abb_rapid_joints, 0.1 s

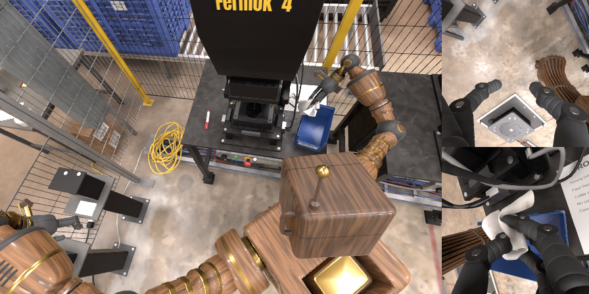R joints 18 78 84 -69 104 -111, 462 -522 201, 6 55 -83, 43 -77 -47, 0, tips 0 -3 144, 23 -8 142, 0 12 150, -23 -7 143. L joints -6 139 60 -43 106 -110, 425 601 519, 0 0 -100, 0 -100 0, 39, tips 0 30 145, 23 -103 129, 0 -27 147, -23 -103 129. Torso joints 774. Camera 102 169 1161, 40 -15 -90, -54 -83 -11
T_ROB_R: MoveAbsJ [18.0,77.8,84.5,-69.4,103.6,-110.8], vmax, fine, tool0;
T_ROB_R: g_MoveTo 0.0;
T_ROB_R: Set_thumb [0.0,-2.6,143.6];
T_ROB_R: Set_index [23.0,-7.7,142.3];
T_ROB_R: Set_middle [0.0,12.0,150.2];
T_ROB_R: Set_ring [-23.0,-7.1,142.8];
T_ROB_L: MoveAbsJ [-6.4,139.2,59.8,-42.6,106.4,-110.1], vmax, fine, tool0;
T_ROB_L: g_MoveTo 39.2;
T_ROB_L: Set_thumb [0.0,29.6,145.1];
T_ROB_L: Set_index [23.0,-102.7,128.9];
T_ROB_L: Set_middle [0.0,-27.3,146.8];
T_ROB_L: Set_ring [-23.0,-102.7,128.9];
Set_torso [774.4];

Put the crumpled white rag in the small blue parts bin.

T_ROB_R: MoveAbsJ [5.2,82.5,88.9,-67.0,99.6,-115.7], vmax, fine, tool0;
T_ROB_R: Set_thumb [0.0,9.9,136.7];
T_ROB_R: Set_index [23.0,-8.6,142.3];
T_ROB_R: Set_middle [0.0,-6.9,142.5];
T_ROB_R: Set_ring [-23.0,-7.2,142.8];
T_ROB_L: g_MoveTo 39.5;
T_ROB_L: Set_thumb [0.0,29.0,144.3];
T_ROB_L: Set_index [23.0,-103.1,129.4];
T_ROB_L: Set_middle [0.0,-27.7,146.9];
T_ROB_L: Set_ring [-23.0,-103.1,129.4];
